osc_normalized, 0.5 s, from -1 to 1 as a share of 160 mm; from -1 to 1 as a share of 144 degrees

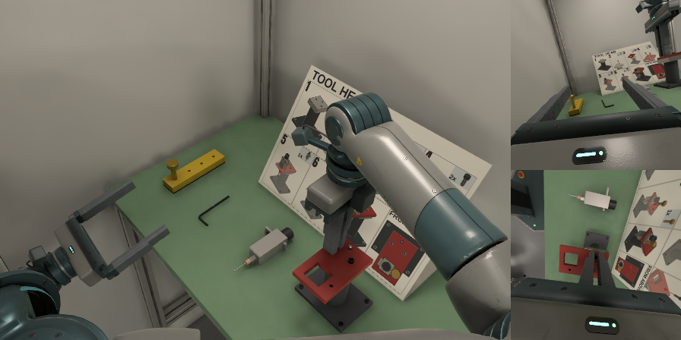R 536 -272 149, 0 0 -100, 99 -17 0, 8. L 422 87 98, 93 -28 23, -27 -96 -10, 128. Base. Camera 58 -461 788, 58 44 -69, 60 -80 0

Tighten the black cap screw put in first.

[0.007, -0.002, -0.004, 0.002, 0.000, 0.417, 0.63, 0.001, 0.000, 0.000, 0.000, 0.000, 0.000, -1.00, 0.000, 0.000, 0.000]
